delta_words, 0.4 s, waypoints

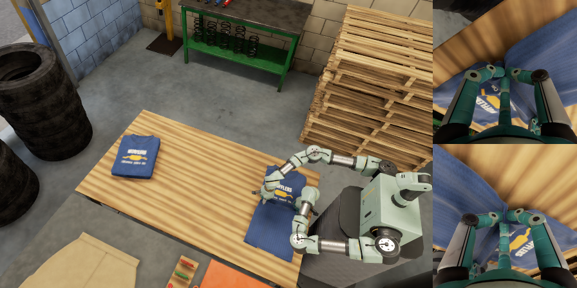R 372 1545 742, 0 100 0, 34 0 94, 4, tips 0 -10 143, 9 5 143, -9 4 142. L 577 1545 667, 0 100 0, -34 0 -94, 3, tips 0 10 143, 8 -4 143, -8 -4 142. Base. Camera 1604, 3 80 60, 100 -4 0

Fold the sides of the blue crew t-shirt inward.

R right 4 up 21 away 12 tipaway 0 open 24t500524483i468482470m531483472 L right 6 up 21 away 11 tipaway 0 open 24t500476484i470517472m530517472 B500500500
